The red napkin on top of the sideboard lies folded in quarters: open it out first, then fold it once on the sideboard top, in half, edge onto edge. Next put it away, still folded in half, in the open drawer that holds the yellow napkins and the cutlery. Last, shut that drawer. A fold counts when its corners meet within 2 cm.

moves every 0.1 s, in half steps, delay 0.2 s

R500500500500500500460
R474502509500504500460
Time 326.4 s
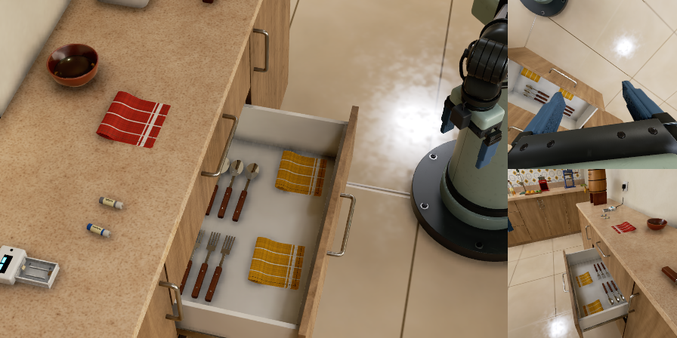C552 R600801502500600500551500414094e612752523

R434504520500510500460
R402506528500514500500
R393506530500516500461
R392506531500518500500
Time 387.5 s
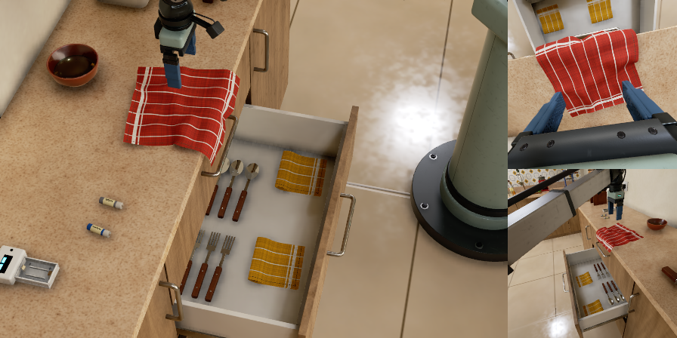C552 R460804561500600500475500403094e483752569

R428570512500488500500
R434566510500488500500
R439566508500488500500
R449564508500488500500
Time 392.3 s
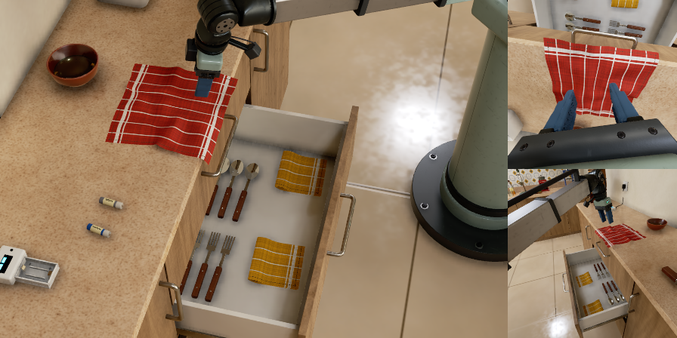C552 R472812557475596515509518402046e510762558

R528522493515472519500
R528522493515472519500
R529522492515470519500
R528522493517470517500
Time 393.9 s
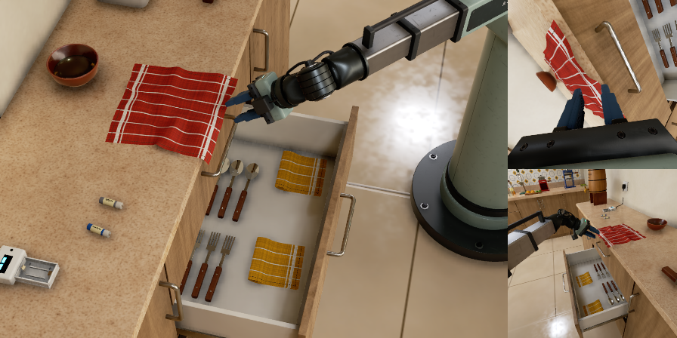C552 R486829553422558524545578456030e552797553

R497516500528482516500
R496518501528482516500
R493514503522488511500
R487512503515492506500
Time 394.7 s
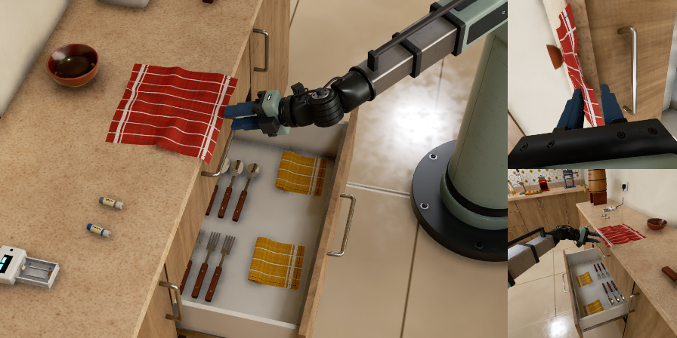C552 R483835553410538523536593491030e554811555

R483502504
R488502502
hold
R498500501
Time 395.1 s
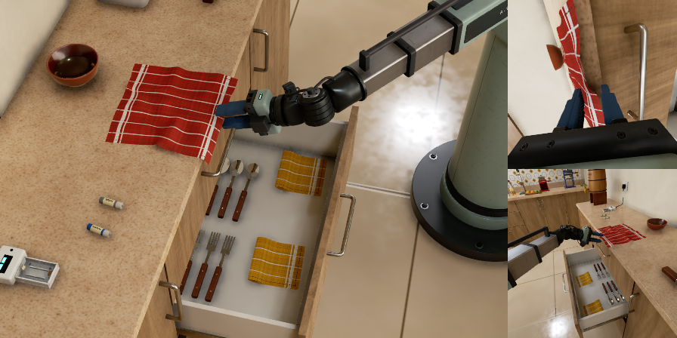C552 R479835554410538523536593491030e551811555

hold
hold
R500498500500500500482
R500498500500500500470
R500498500
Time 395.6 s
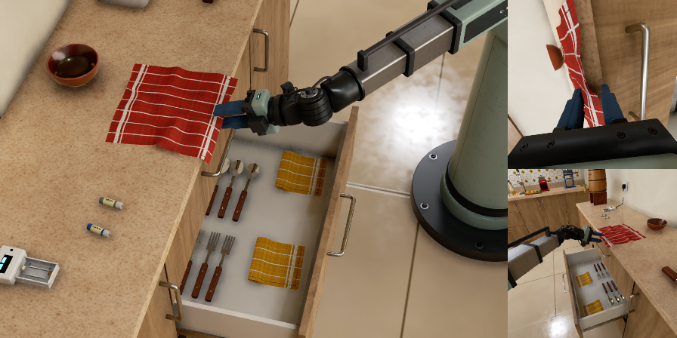C552 R479835555410538523536593491030e551811555

hold
hold
hold
hold
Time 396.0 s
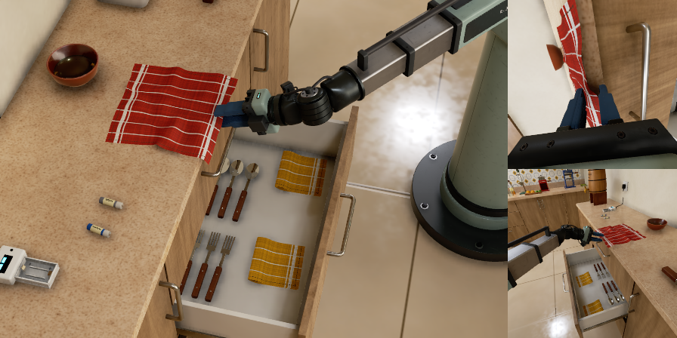C552 R479835555410538523536593491015e551811555

R500502500
hold
hold
hold
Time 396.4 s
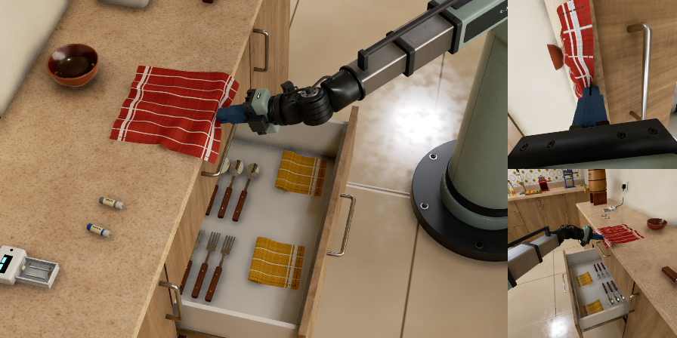C552 R479835555410537523536593491002e551811555

hold
hold
hold
hold
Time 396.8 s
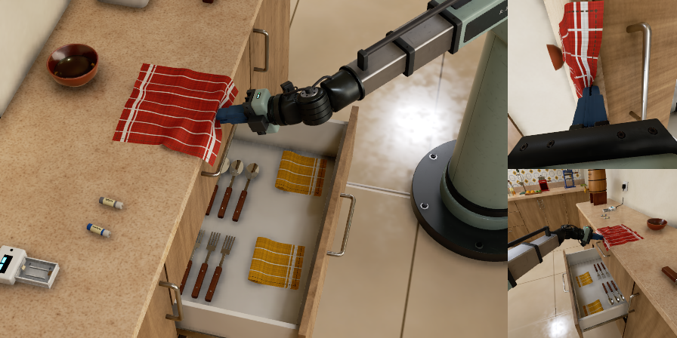C552 R478835555410538523536593491002e551811555

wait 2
R498474501
R496446501
R488430502
R480434504
R471438506498500491500
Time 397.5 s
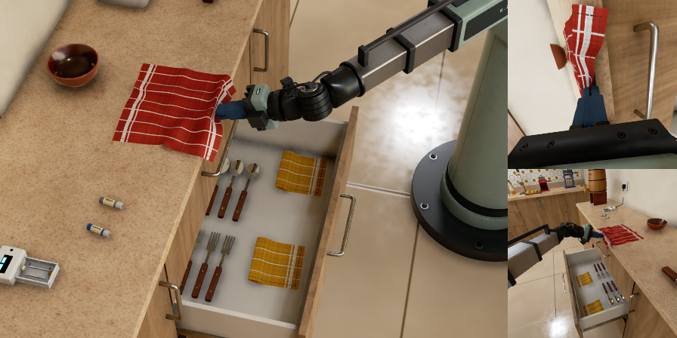C552 R478828555410538523537593491002e550803556

R467446506495498481500
R459450507494498471500
R455456511494500467500
R452464511492500465500
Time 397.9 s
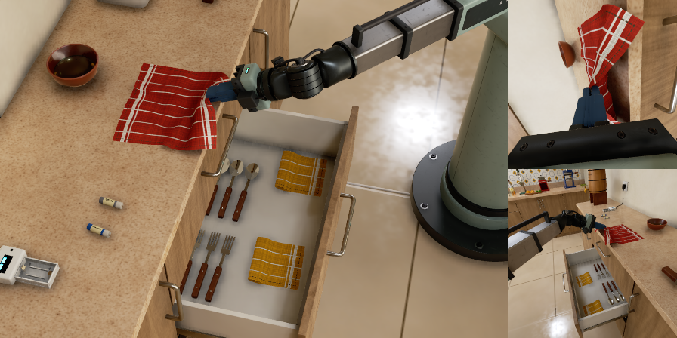C552 R472816556414546522545589489002e541788557

R450470512493500462500
R449478510493498462500
R445482511491498461500
R442490511490498462500
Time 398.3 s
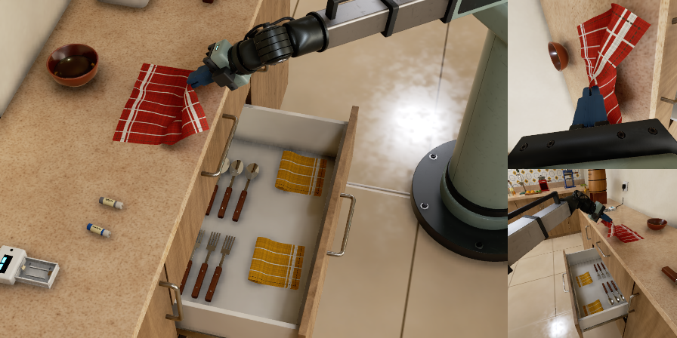C552 R462809558428567519565574485002e523772560

R443496513491500464500
R443502513493500462500
R443508513493498462500
R443516513491498464500
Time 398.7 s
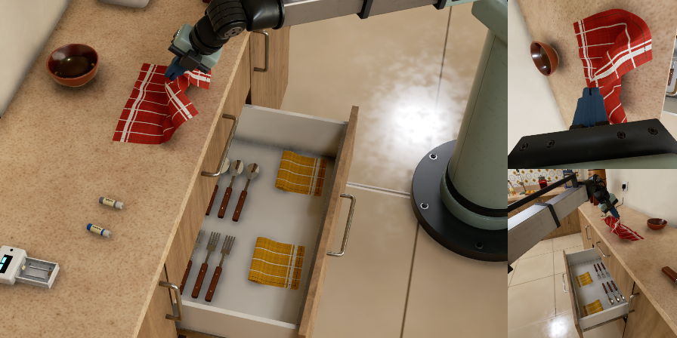C552 R451807561448585513583553481002e500762564

R448522512491498464500
R449526510491500461500
R454530509491500461500
R456536510491498464500
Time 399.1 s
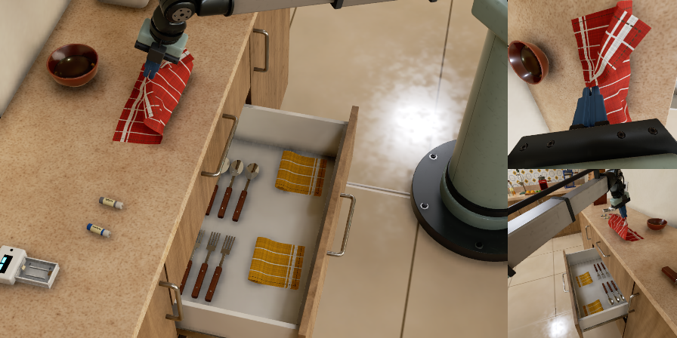C552 R439810563472596507594528480002e475760568

R462538507491498466500
R469534507492500471500
R478526505495500478500
R490514503
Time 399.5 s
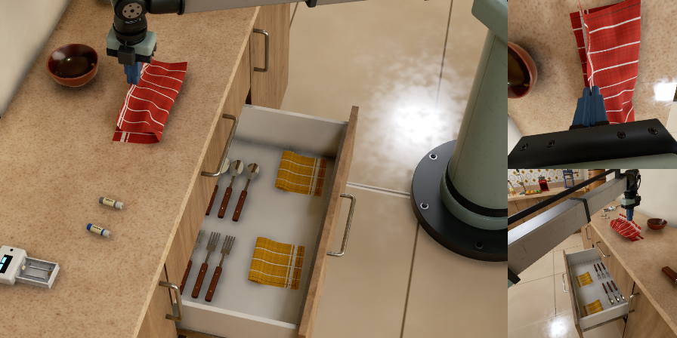C552 R431818565498600500598502480002e454764573

hold
R501500502500500500500
hold
hold
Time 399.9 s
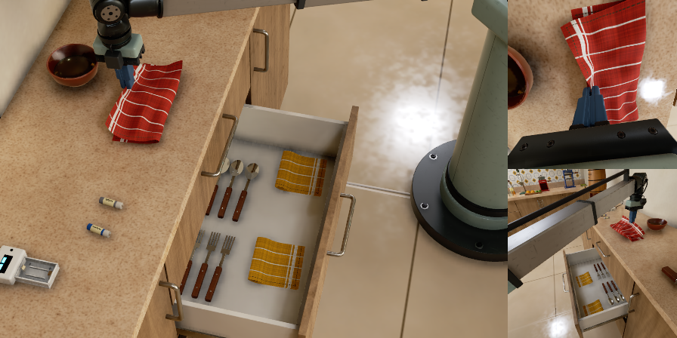C552 R429820566505600499598495480002e450766574

hold
hold
hold
hold
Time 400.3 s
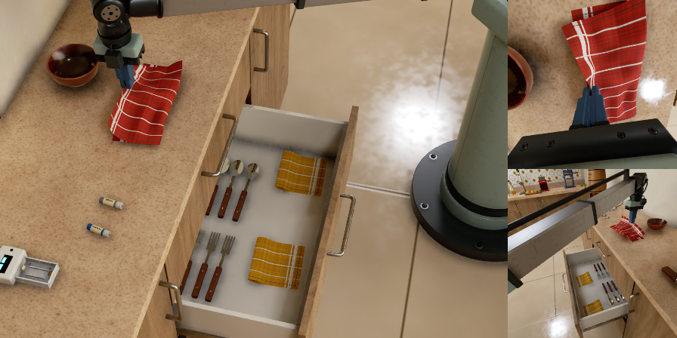C552 R429820566505600499598495480002e450766574

hold
hold
hold
hold
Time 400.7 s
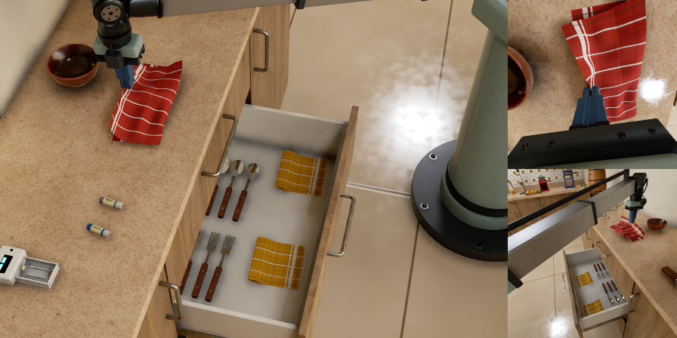C552 R429820566505600499598495480002e450766574

R504512499498500491500
R509522498496500483500
R510528497495500481500
R509524498495500481500
R507522499496500485500
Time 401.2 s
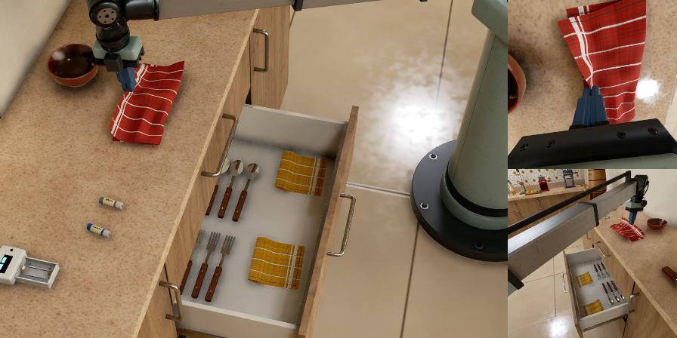C552 R430824565513599497597486480002e446770574

R504518499497500487500
R506516498498500491500
R502512499498500494500
R502506499
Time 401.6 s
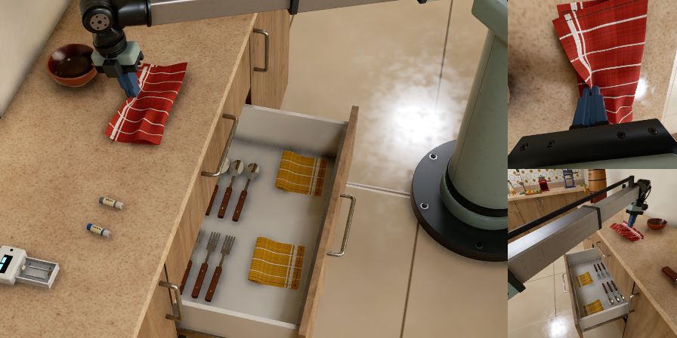C552 R431828565522597494595477480002e442774575

hold
hold
hold
hold
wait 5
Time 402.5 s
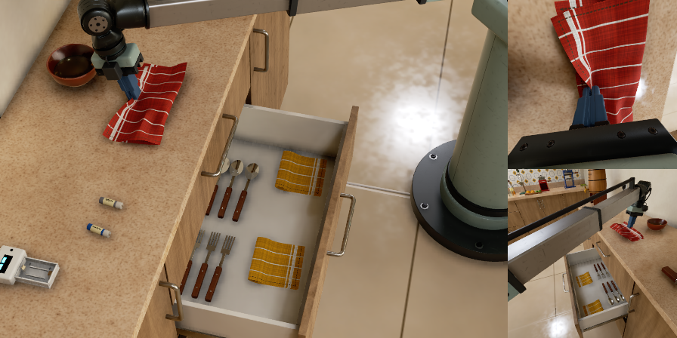C552 R432829565523597494595476481002e442775576

hold
R501500504502504499500
R502500509504510499500
R503500513504514499500
R502500512502514499500
R500500510502510499500
R501500507502508499500
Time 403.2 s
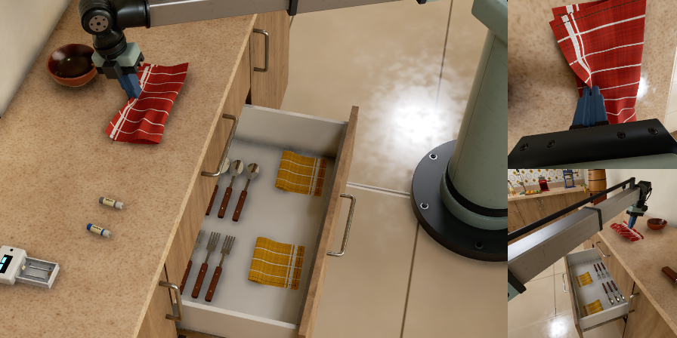C552 R432829567523597494593476474002e443775577

hold
hold
hold
hold
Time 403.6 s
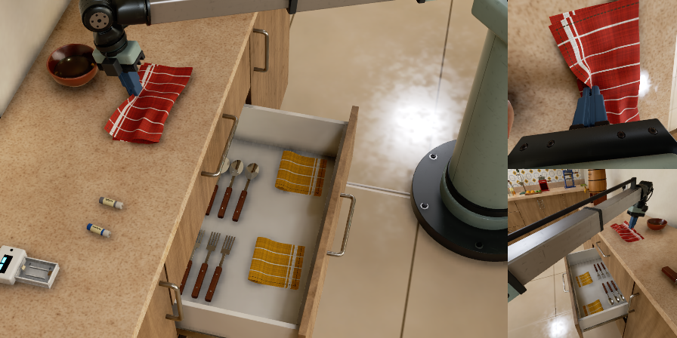C552 R432829568523597494592476469002e443775578

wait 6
R500500500500500500518
hold
hold
hold
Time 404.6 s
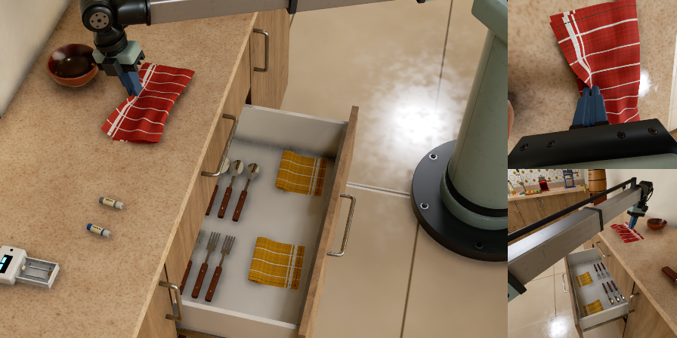C552 R432829568523597494592476469004e443775578

hold
hold
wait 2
R498496501
R496492501501500502500
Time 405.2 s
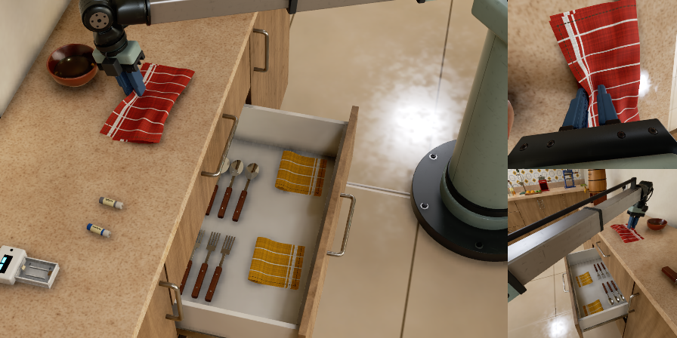C552 R432829568523597494592476469020e443775578

R494484502501500504500
R493476501502500509500
R494470502503506510500
R497466500506518511500
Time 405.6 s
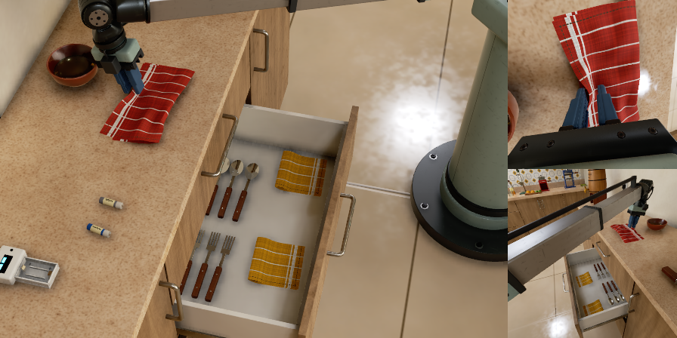C552 R431826568521598495593479469020e443772578

R503464500506528511500
R507464497506534511500
R509466498508536509500
R510468497508536509500
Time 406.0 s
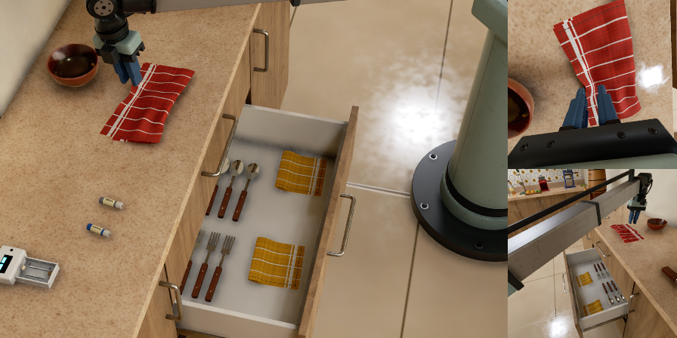C552 R431819568512599496587487453020e448765578

R510472497506536508500
R513478497505536506500
R513484497503536503500
R515488496501538502500
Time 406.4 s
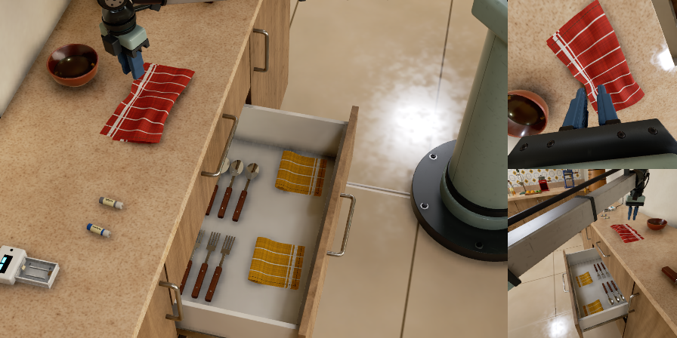C552 R433813568506600498573494432020e453759576

R515490496501538502500
R516490497501538502500
R516488497501538502500
R515490496501536502500
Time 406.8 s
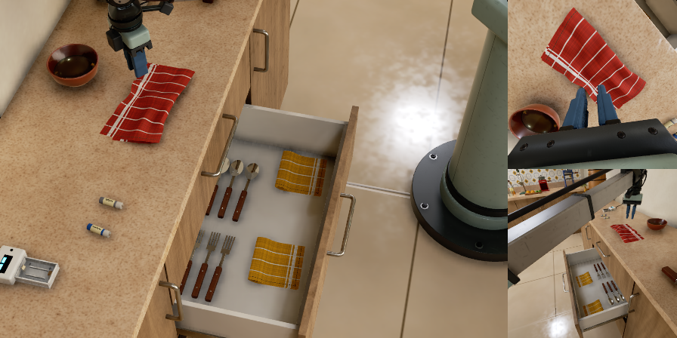C552 R436810567504600498552496415020e458757575

R515490496501536502500
R516490497503538500500
R515490496503538500500
R516490495501536502500
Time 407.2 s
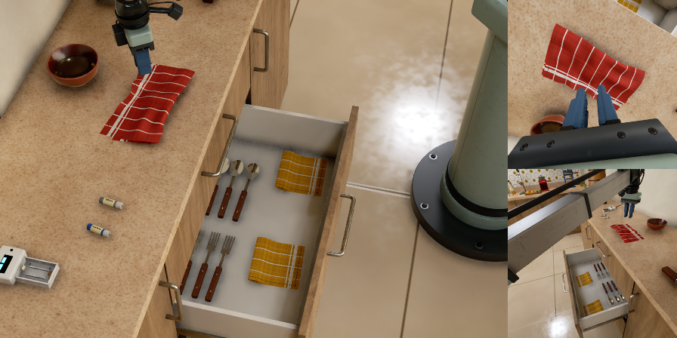C552 R440808566503600498527497404020e461755575

R516490495501538502500
R516490497501538502500
R515492496501538502500
R515490496503536503500
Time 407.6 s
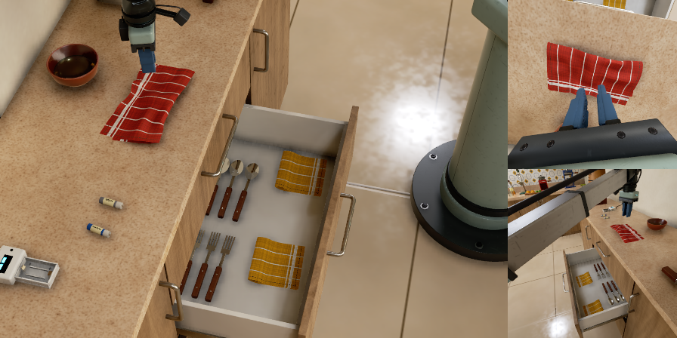C552 R443806565501600499501499400020e465753574

R513492497501532502500
R512492498501526502500
R507496499500516500500
hold
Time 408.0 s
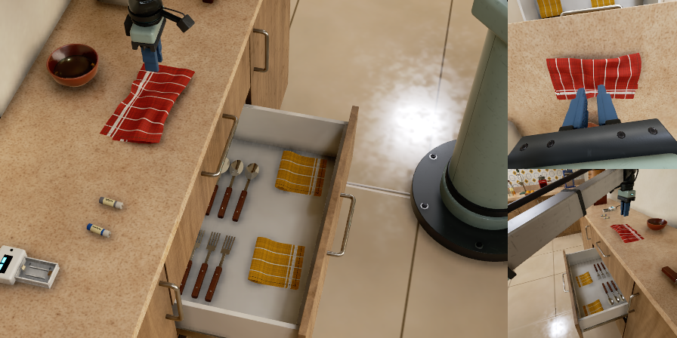C552 R445805565500600500478500402020e469752573

R500500500500502500500
hold
hold
R475524479500500500510
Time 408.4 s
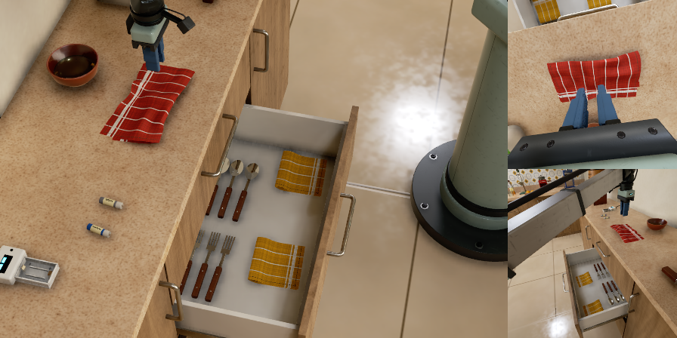C552 R446804565500600500475500403020e469752572

R452548459500502500500
R436564446500504500500
R438562450500504500500
R440562448500504500500
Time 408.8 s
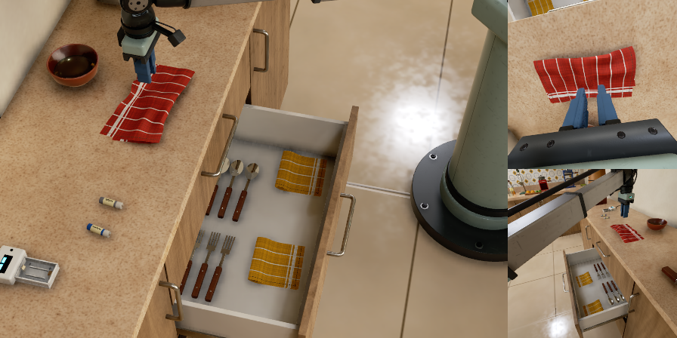C552 R438812558500600500473500404026e461759566

R447558453500504500500
R456552461500504500500
R467548472
R483540485
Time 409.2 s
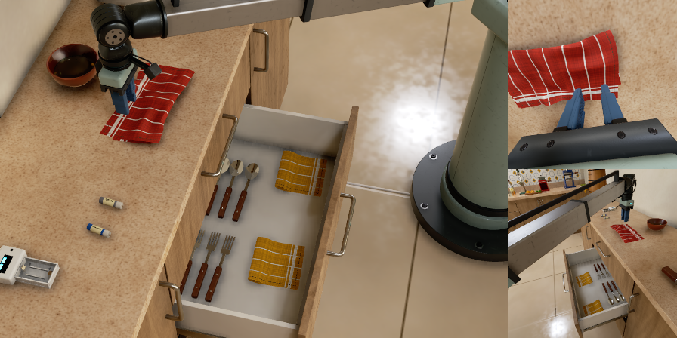C552 R427824549500600500471500404030e450769557

R493532495
R502528499
R507522499
R515512496
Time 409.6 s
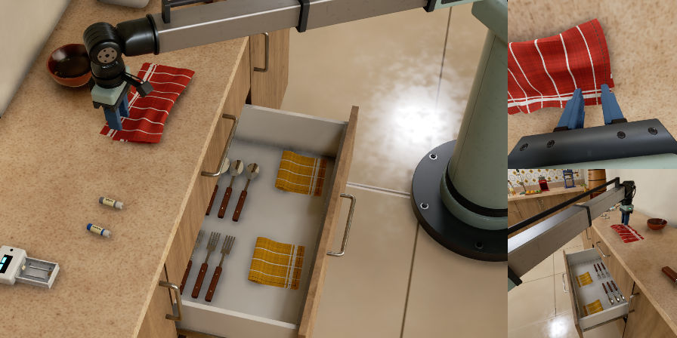C552 R425831547500600500470500405030e448776555

R519506495
R521502494
R521500494
R522500492
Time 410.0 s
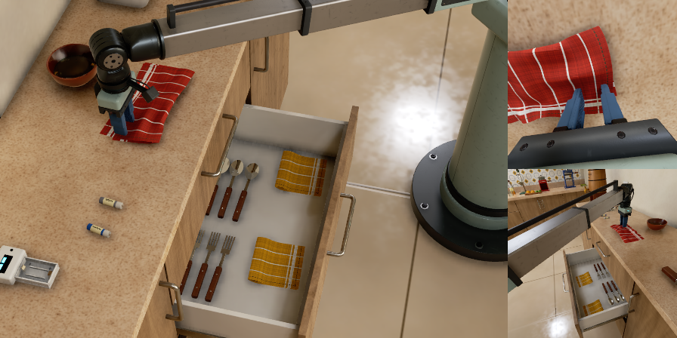C552 R428833546500600500470500404030e451778555

R523500494
R523500494
R522500492
R521500494
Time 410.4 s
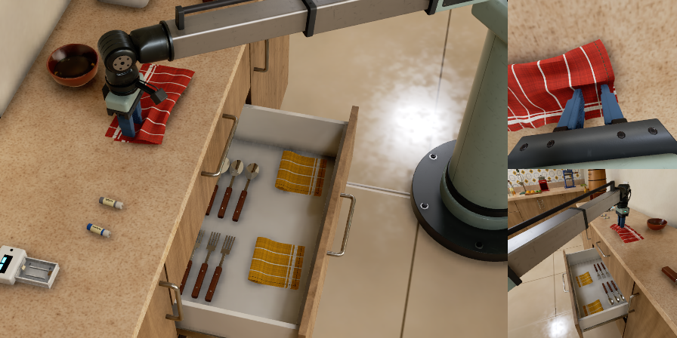C552 R433833545500600500470500404030e456778554

R519498495
R516494497
R509488498
R504476502
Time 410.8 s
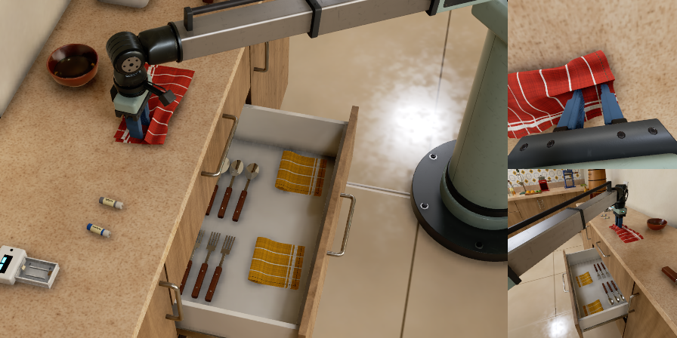C552 R436833543500600500470500404030e460777553

R501466507
R502456519
R507450531500498500500
R514444543500494500500
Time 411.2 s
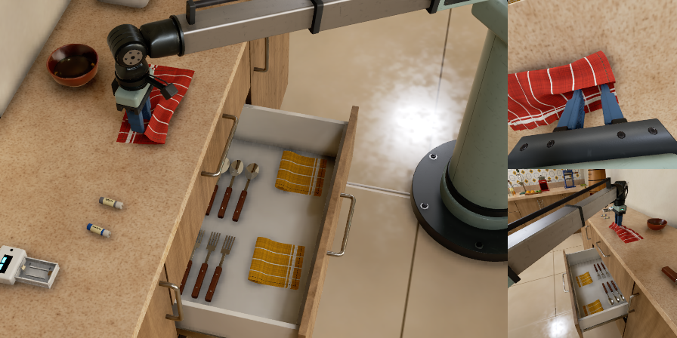C552 R437826545500600500470500404030e460772554

R516446549500494500500
R517452546500494500500
R513464536500496500500
R509480524
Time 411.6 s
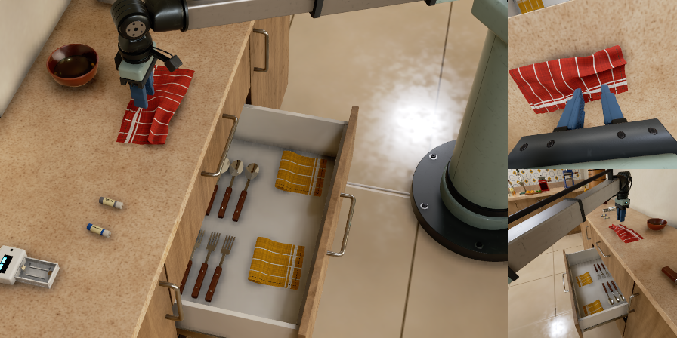C552 R440815554500600500474500403030e463762562

hold
hold
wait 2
R496502495499484498488
R494506489499468498500
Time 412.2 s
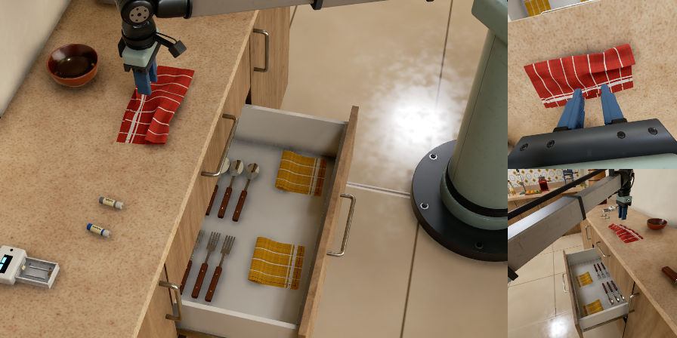C552 R441813557500600500475500403030e465759565

R493510488496460498500
R493510488496462498500
R491510489496462498500
R494508487499462498500
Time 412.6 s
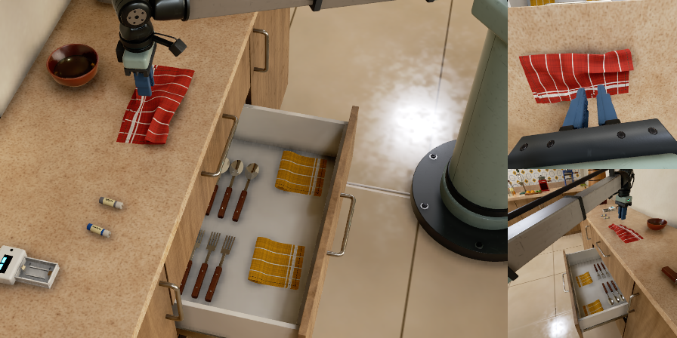C552 R440814555501600498496498400018e462761564

R493508488499462498500
R493508488497460497500
R493510488496460498500
R494510489496462498500
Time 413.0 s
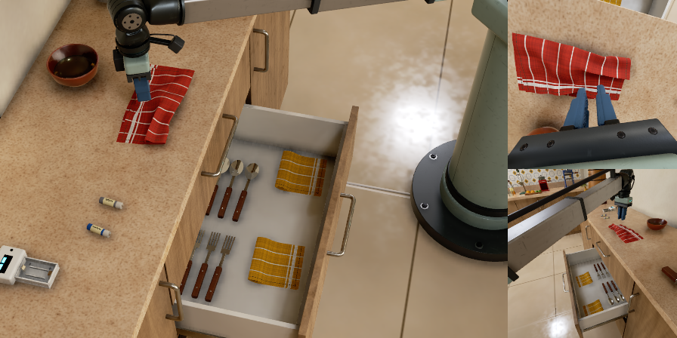C552 R439816552503600497522497403018e460762562

R494508489496462498500
R493508488497462497500
R493508488497462497500
R493508488496462498500
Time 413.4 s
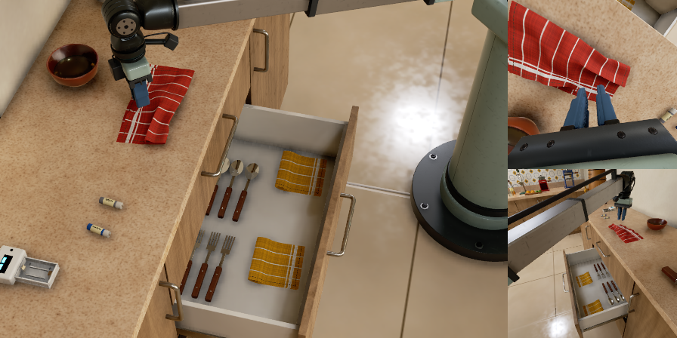C552 R437818550506600496549493413018e457764561

R493508488497462500500
R493510488497462500500
R493510488497462497500
R494510489497462497500
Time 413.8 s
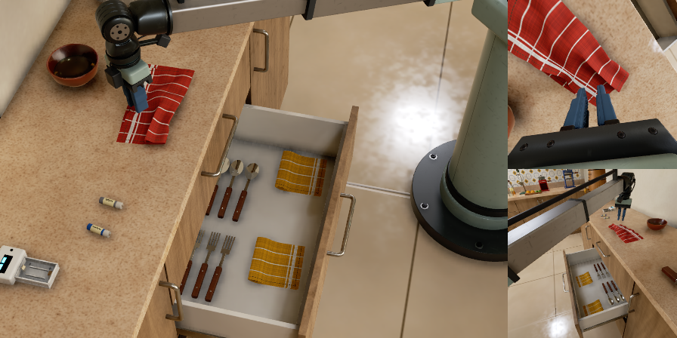C552 R436820547508600496570491429018e454766558

R493508488496462498500
R493508488497462500500
R493510488499462498500
R493510488497462497500
